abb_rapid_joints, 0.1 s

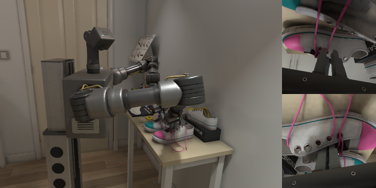R joints 103 14 -102 107 -55 7 72, 481 20 69, 2 39 -92, -91 -37 -18, 4. L joints 110 30 -112 136 -44 -26 -64, 460 70 90, 39 -49 -78, 90 38 21, 12. Torso joints 608. Base. Camera 228 -906 507, 7 97 -25, 100 -6 4
T_ROB_R: MoveAbsJ [103.4,13.6,-102.1,106.5,-54.6,6.9,71.9], vmax, fine, tool0;
T_ROB_R: g_MoveTo 3.6;
T_ROB_L: MoveAbsJ [110.3,30.4,-112.1,135.9,-43.9,-25.5,-63.5], vmax, fine, tool0;
T_ROB_L: g_MoveTo 12.4;
Set_torso [608.2];
Set_base [0.0,0.0,0.0];

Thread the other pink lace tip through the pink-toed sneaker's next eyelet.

T_ROB_R: MoveAbsJ [106.7,5.5,-104.5,100.8,-62.8,11.9,78.7], vmax, fine, tool0;
T_ROB_R: g_MoveTo 5.7;
T_ROB_L: MoveAbsJ [116.2,36.2,-111.0,137.8,-45.0,-18.3,-63.8], vmax, fine, tool0;
